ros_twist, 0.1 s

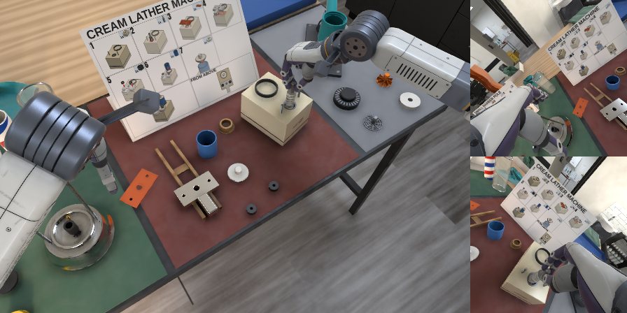R 658 -365 169, 3 4 -100, 97 26 4, 2, tips 16 40 124, 24 58 125, 6 55 125, -10 43 56, -22 42 51. L 604 103 309, 0 0 -100, -100 0 0, 96, tips 15 12 123, 21 -106 124, 4 -106 125, -13 -107 122, -28 -104 102. Camera 227 82 794, 45 -29 -84, -54 -84 0

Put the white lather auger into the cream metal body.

right_twist: {linear: {x: 0.001, y: 0.001, z: -0.034}, angular: {x: 0.00, y: 0.00, z: 0.00}}
right_gripper: {position: 0.000}
right_thumb: {thumb_x: 0.000, thumb_y: 0.000, thumb_z: 0.000}
right_index: {index_x: 0.000, index_y: 0.000, index_z: 0.000}
right_middle: {middle_x: 0.000, middle_y: 0.000, middle_z: 0.000}
right_ring: {ring_x: 0.000, ring_y: 0.000, ring_z: 0.000}
right_little: {little_x: 0.000, little_y: 0.000, little_z: 0.000}
left_twist: {linear: {x: 0.000, y: 0.000, z: 0.000}, angular: {x: 0.00, y: 0.00, z: 0.00}}
left_gripper: {position: 0.096}
left_thumb: {thumb_x: 0.000, thumb_y: 0.000, thumb_z: 0.000}
left_index: {index_x: 0.000, index_y: 0.000, index_z: 0.000}
left_middle: {middle_x: 0.000, middle_y: 0.000, middle_z: 0.000}
left_ring: {ring_x: 0.000, ring_y: 0.000, ring_z: 0.000}
left_little: {little_x: 0.000, little_y: 0.000, little_z: 0.000}
